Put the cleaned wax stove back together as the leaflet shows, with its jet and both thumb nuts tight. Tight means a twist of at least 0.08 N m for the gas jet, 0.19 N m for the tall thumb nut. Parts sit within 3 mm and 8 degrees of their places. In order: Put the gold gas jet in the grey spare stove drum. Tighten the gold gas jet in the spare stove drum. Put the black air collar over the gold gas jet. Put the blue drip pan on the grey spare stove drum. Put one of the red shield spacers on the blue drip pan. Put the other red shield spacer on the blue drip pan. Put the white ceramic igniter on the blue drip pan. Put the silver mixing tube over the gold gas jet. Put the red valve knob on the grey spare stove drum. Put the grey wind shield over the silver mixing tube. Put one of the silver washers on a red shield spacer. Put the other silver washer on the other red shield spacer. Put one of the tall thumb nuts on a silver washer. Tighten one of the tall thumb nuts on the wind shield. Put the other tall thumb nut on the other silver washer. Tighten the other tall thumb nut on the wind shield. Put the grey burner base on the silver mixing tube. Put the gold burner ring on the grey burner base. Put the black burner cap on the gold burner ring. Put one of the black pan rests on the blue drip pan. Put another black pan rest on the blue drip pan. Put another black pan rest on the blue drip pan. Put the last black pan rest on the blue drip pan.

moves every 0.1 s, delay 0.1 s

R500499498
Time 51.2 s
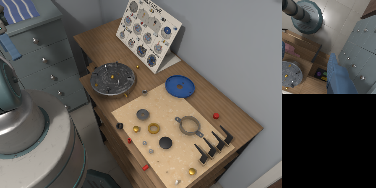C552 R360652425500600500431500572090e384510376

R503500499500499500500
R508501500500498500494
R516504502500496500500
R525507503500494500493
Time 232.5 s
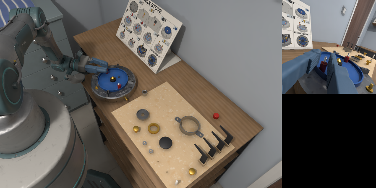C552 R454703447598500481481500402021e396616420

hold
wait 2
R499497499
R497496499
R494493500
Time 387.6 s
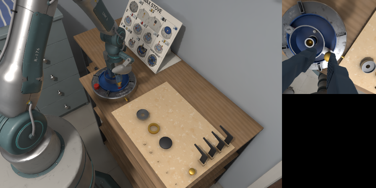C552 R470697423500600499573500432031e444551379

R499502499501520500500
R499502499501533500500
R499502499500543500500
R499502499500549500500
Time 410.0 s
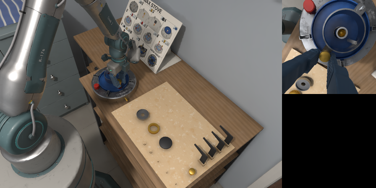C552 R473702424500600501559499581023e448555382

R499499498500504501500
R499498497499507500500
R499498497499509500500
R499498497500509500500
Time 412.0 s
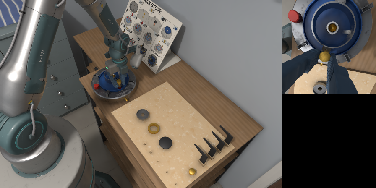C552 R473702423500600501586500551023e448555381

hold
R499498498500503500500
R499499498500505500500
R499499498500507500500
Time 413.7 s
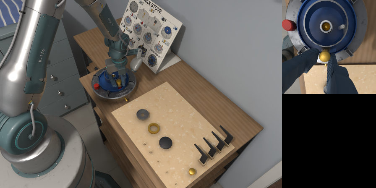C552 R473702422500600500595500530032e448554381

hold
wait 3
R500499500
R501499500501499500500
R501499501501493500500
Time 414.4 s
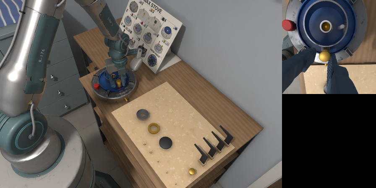C552 R473702422500600500595500530032e448555381

R501498501500487500500
R500499501500484500500
R500499501500483500500
R499499502500484500500
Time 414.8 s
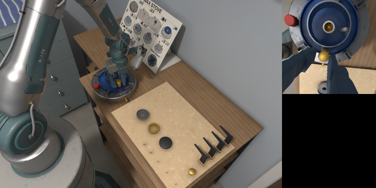C552 R474702423500600500588500548032e448555382

R499498502500484500500
R499498501500484500500
R500498501501484500500
R500499501501484500500
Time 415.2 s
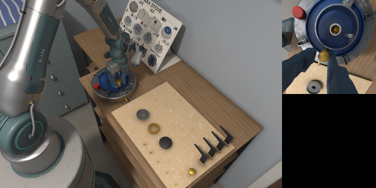C552 R474701424500600500573500568032e448555382

R499499500500485500500
R498499499500491500500
R498499498
hold
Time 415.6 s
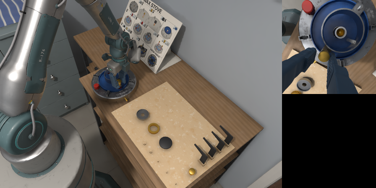C552 R473702424500600501561500580032e448555382

R499498498500500500500
R499498498500500500495
hold
hold
hold
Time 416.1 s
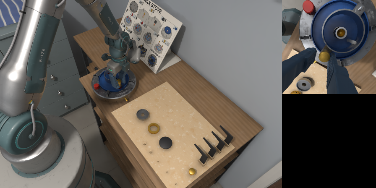C552 R473701424500600501561500580026e448555382

R499499498500500500494
hold
hold
R500499498500500500490
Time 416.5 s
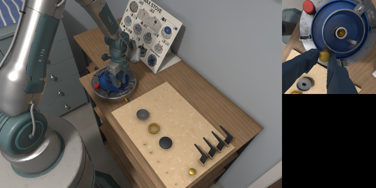C552 R473701424500600501561499580024e448555382

R500499498500500500490
R500499498500500500490
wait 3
R500499498499502501500
R500499497499505501500
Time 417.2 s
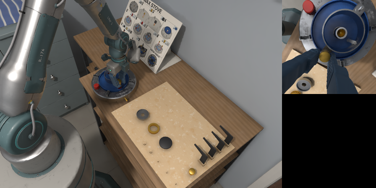C552 R473701424500600501561499579024e448555382

R500499497500507500500
R500499497500508500500
R500499497500509500500
R499499497500509500500
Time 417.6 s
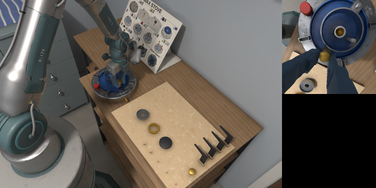C552 R473701424500600501568500573024e448555382

R499499497500508500500
R499499497500506500500
R499499498500504500500
R499499498
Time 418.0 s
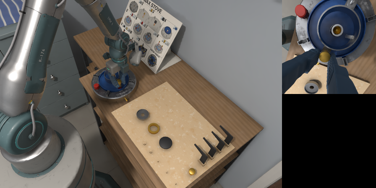C552 R473701424500600501575500566023e448555382

hold
hold
R499499498500503500500
R499499497500505500500
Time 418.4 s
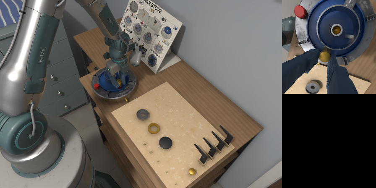C552 R473701424500600501576500565023e448555382

R499499497500507500500
R500499497500508500500
R499499497500509500500
R499499497500509500500
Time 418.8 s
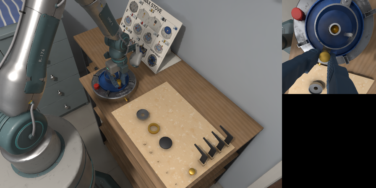C552 R473702423500600501582500557023e448555381

R499499497500508500500
R499499497500507500500
hold
hold
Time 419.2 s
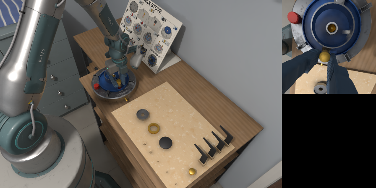C552 R473702423500600501587500549023e448554381

R499499498500503500500
R499500498500506500500
R499499497500507500500
R499499497499507500500
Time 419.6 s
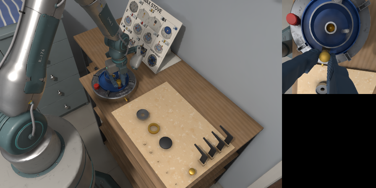C552 R473702423500600501590500544023e448554381

R499499497499508500500
R499499497500508501500
R499499497500507501500
R499499497500506500500
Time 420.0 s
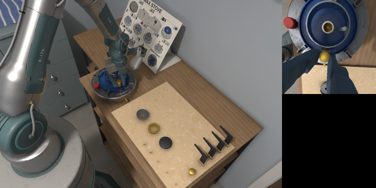C552 R473702422500600501594500535024e448554381

R499499498500504500500
hold
hold
R499499498500501500514
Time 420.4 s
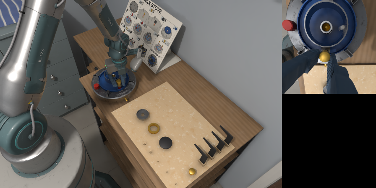C552 R473702422500600501595500531024e448554381

R499499498500501500507
hold
hold
hold
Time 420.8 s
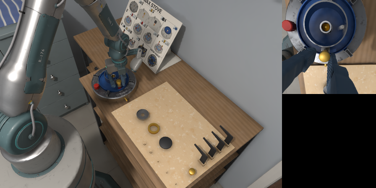C552 R473702422500600501595500530031e448554381

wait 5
R499498498
R499496499
R499491499
R500486498
R503482494500499500500
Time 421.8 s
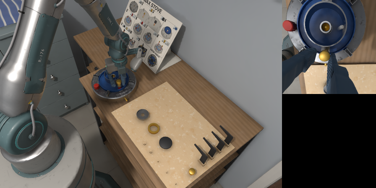C552 R473700422500600501595500530031e447553379

R508480488
R514485477500498500500
R519490468500496500500
R523494462500496500500
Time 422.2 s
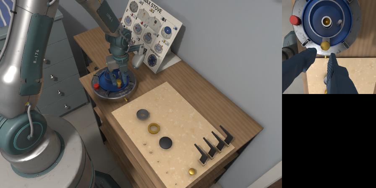C552 R478693415500600501594500533031e448548371

R526497460500496500500
R527500460500495500500
R528503461499495500500
R528505461499495499500
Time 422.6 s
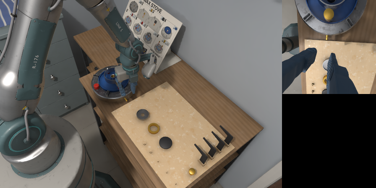C552 R489692399499600502592500539031e455546363

R529506461499495499500
R528505461499496499500
R528505461500496499500
R528504461500495499500
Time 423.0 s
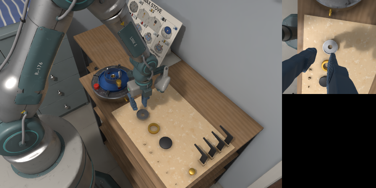C552 R502695382499600501589500546031e464548354

R527503461499495500500
R527504461499495500500
R528505461499495499500
R528505461499495499500
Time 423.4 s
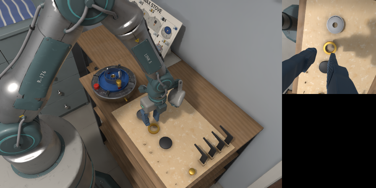C552 R514697365499600501585500552031e472550345

R527506461499495499500
R527505461499495499500
R526505461499495499500
R527505462500496499500
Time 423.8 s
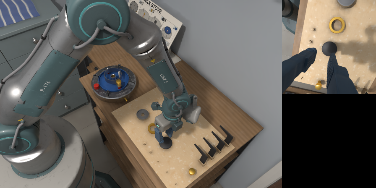C552 R526700348499600501581500559031e479555336

R529506464500496499500
R530506465499496499500
R529507467499496499505
R526509473499496499500
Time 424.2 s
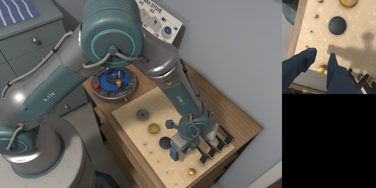C552 R539703333499600501577500564031e487561327

R521512480
R513514489499499499500
R506514495500499500496
R502510498
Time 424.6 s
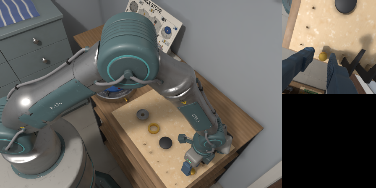C552 R547709325499600501575500566036e492568324

R500506499
hold
hold
hold
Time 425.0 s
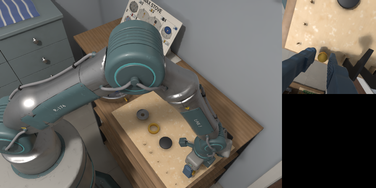C552 R548712325499600501575500567032e493569323

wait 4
R498499501
hold
R498498501
hold
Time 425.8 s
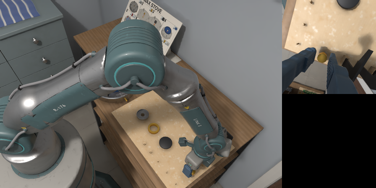C552 R548712325499600501575500567032e493569324

hold
R499501499499500499500
R499504499
R498507499
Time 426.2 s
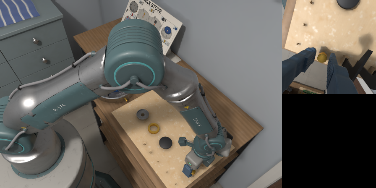C552 R548713325500600500575500567032e494570324

R498509498
R498508499
R498505500
hold
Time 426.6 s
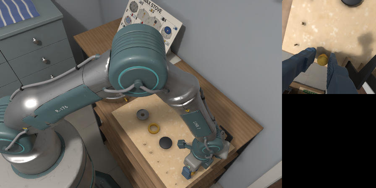C552 R547716324500600500575500567032e495572324

R499499500
R499499500
hold
hold
R498498499
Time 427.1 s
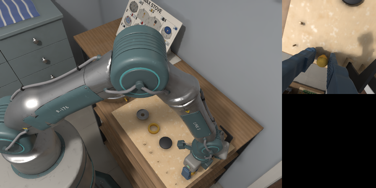C552 R547717324500600500575500567032e496572324

R498498499500500499495
R498499499
hold
hold
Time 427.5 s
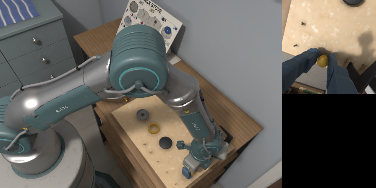C552 R547717324501600500575499567027e495572323

R499498500500500500495
hold
hold
R499498500499500500494
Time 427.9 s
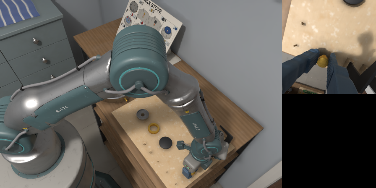C552 R547717324500600500575500567024e495572323

hold
R499499500500500500500
hold
hold
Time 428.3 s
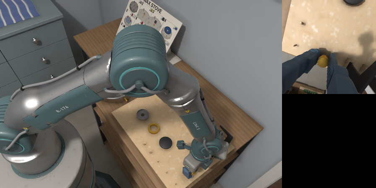C552 R547717324500600500575500567024e495572324

hold
R498496500
R498493500
R499489500
R499487501
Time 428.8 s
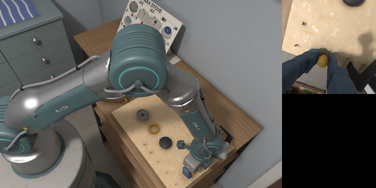C552 R547715324500600500575500567024e494570324

R497484503
R495482506
R488480514501501500500
R480479523501502500500
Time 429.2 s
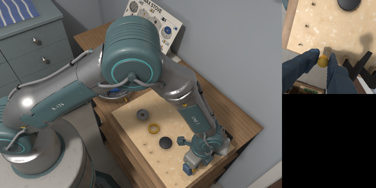C552 R546709326501600500575500566024e490565325

R474479531501502500500
R471480537
R470484539501501500500
R470488539
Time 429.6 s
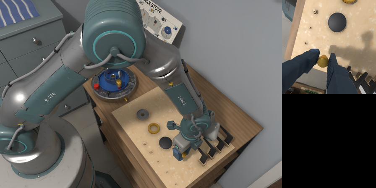C552 R535701340501600501576499565024e481556333

R470490538
R470491539501500501500
R469493539
R468494539
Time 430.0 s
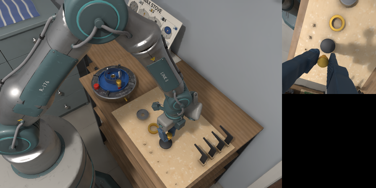C552 R522697357501600501577498564024e473551343

R469493539
R469493539
R468493540
R469493541
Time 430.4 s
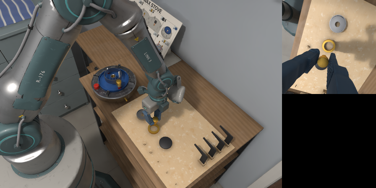C552 R509695374501600501577498564024e464548352

R469493540
R469493540
R470493540
R471494540
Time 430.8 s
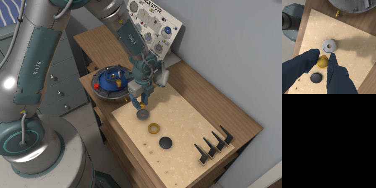C552 R496692391501600501577499564024e456546360

R471494540
R470494539
R469496540
R469498542
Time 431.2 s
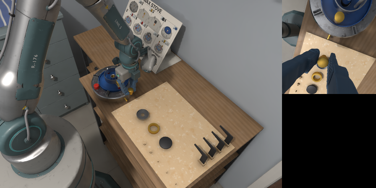C552 R483690408501600501577498564024e448546368

R471500542
R473500542
R473500542
R473500543
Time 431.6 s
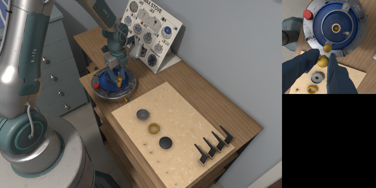C552 R471690426501600501577499564024e441549378

R474498543
R475498541
R477499537
R479502532
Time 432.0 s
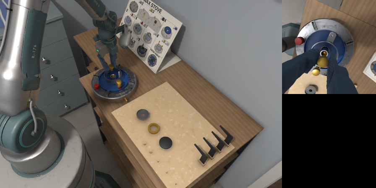C552 R459690444501600501577499564024e435554387

R485506521
R493510511
R498512503
R500511500
